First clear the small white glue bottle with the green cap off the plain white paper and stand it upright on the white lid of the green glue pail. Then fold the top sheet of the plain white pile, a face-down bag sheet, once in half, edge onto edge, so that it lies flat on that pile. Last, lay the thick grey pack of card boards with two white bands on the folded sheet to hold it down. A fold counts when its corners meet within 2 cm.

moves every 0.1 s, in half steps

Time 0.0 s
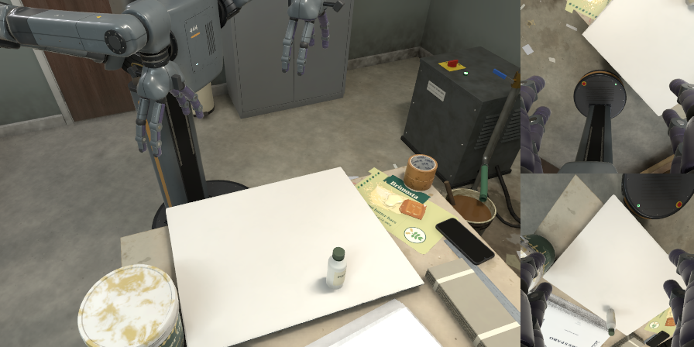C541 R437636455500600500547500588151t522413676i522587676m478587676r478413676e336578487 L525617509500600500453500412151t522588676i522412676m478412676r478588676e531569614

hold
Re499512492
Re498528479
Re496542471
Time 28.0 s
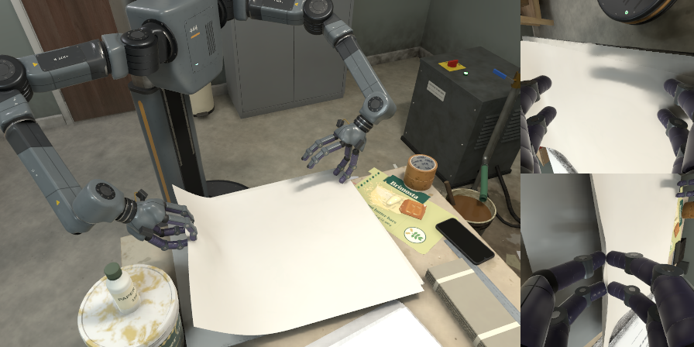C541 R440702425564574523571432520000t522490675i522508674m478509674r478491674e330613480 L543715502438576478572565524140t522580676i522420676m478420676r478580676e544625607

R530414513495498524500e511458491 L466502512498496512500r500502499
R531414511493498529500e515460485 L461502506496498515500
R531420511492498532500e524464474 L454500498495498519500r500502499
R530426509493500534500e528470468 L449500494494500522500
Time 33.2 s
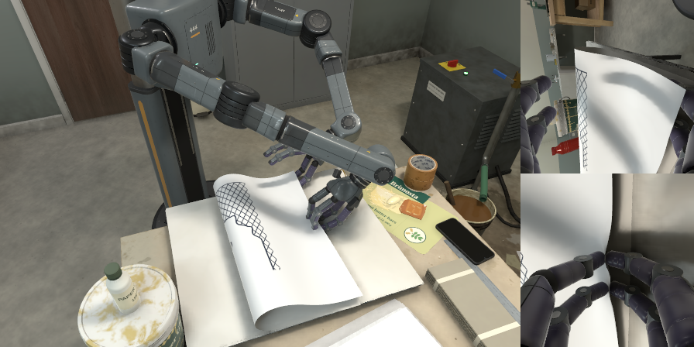C541 R530726453435574484572567518000t522490675i522507674m478509674r478492674e476637480 L506711496415543468540590515140t522579675i522420676m478420676r478580675e542640612

Lr500503500
hold
Lt501504500
hold
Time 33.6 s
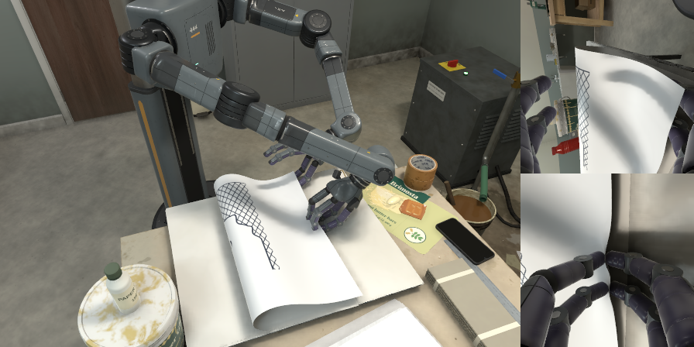C541 R530726453435574484572567518000t522490675i522507674m478509674r478492674e476637480 L506711496415543468540590515140t522580676i522420676m478420676r478580676e542640612

hold
hold
Lt500504499
hold
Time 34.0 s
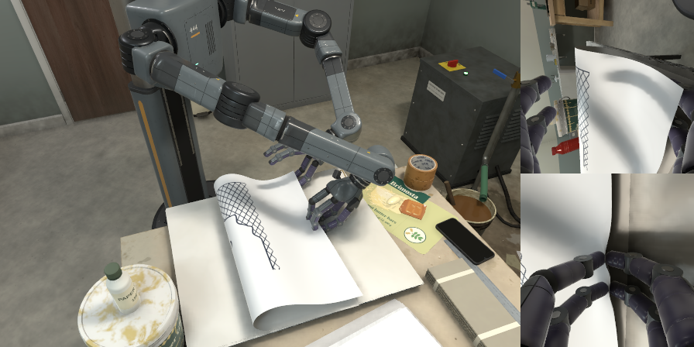C541 R530726453435574484572567518000t522490675i522507674m478509674r478492674e476637480 L506711496415543468540590515140t522579676i522420676m478420676r478580676e542640612

hold
R503508497
R503516497
R502512499 L503496501
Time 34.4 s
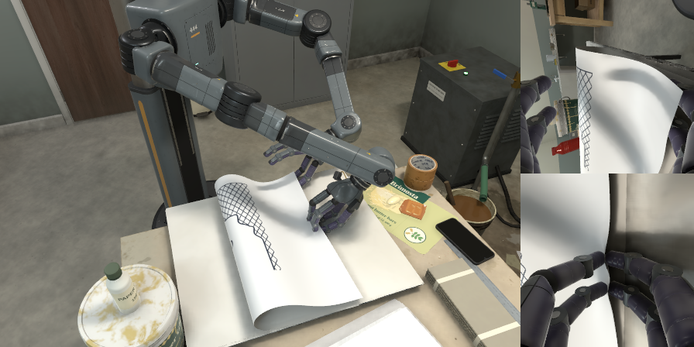C541 R531727452435575484572567518000t522489675i522507674m478508674r478491674e477639482 L506711496415543469540590515140t522580676i522420676m478420676r478580676e542640612

L510488502
L531488506r500500501
L551492508t500498500r500498500
L558490508t500497501
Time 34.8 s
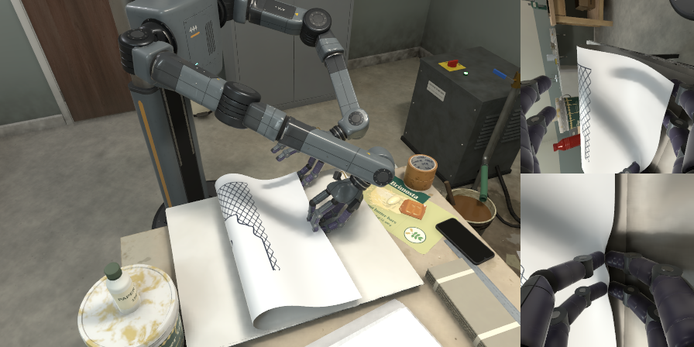C541 R531727452436575484573566518000t522489675i522507674m478508674r478491674e477639482 L514709497415543468540590515142t522582675i522420676m478420676r478581676e543639613

L553482501500502500500r500498500
Rr500515494 L529466487500506500500
L503456472500508500500t500499500
L477468462500508500500
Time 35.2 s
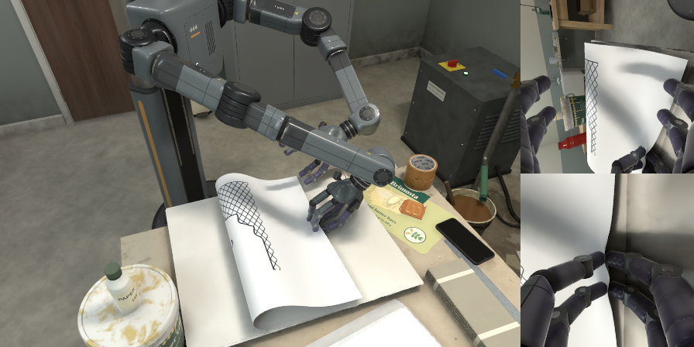C541 R531727452436575484573566518000t522489675i522507674m478508674r478491674e477638482 L518701494414543472541590513140t522580676i522420676m478420676r478580676e542637609

L461488460500508500500
L458508464501506502500
L466522471501504502500
L482536484500502500500
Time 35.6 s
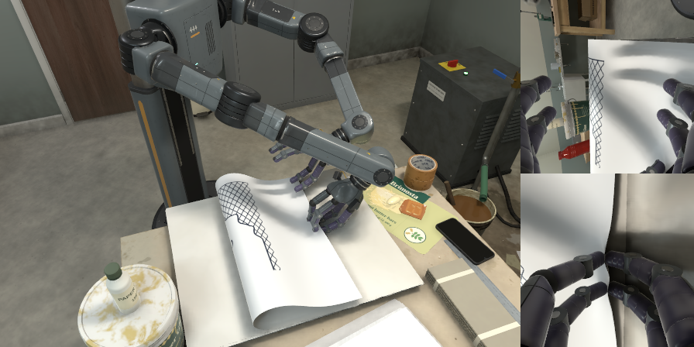C541 R531727452436575484573566518000t522489675i522507674m478508674r478491674e477638482 L509704488412542476540591511140t522579676i522420676m478420676r478580676e539639600

L495542493
L502540499
R497506499i500487494 L502534499
R495496498t500507497i500492497m500492496r500510497 L500522500
